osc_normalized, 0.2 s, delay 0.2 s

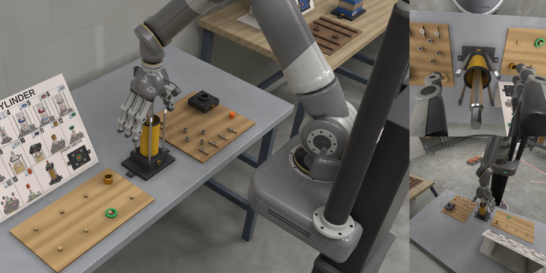R 589 33 174, 1 -1 -100, 0 100 -1, 152, tips 0 -93 176, 30 91 178, 0 91 178, -30 91 178. Base. Camera -253 967 1101, 44 -65 -62, -78 -62 10

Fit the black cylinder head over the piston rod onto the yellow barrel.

[-0.001, 0.001, 0.260, 0.000, 0.000, 0.000, -1.00, 0.000, 0.003, -0.007, 0.000, 0.004, -0.005, 0.000, 0.004, -0.004, 0.000, 0.000, -0.005, 0.000, 0.000, 0.000]
